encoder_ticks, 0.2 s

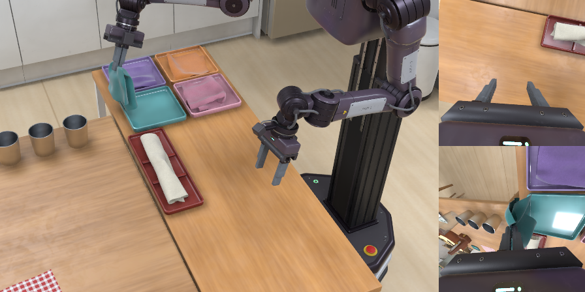R joints 33 16 27 59 -77 -61 -42, 627 -340 153, 41 34 -85, -91 7 -42, 3. L joints -16 0 7 124 -25 -92 -156, 411 244 145, 27 7 -96, 10 -99 -4, 66. Torso joints 791. Base. Camera 1067 1300 1339, -33 -67 -67, -91 42 3
2423,2233,2350,2720,1168,1354,1566,3,1868,2043,2126,3456,1758,1005,279,66,791,0,0,2048

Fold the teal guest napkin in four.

2490,2258,2338,2626,1177,1350,1548,4,1868,2042,2126,3456,1758,1005,278,66,791,0,0,2048
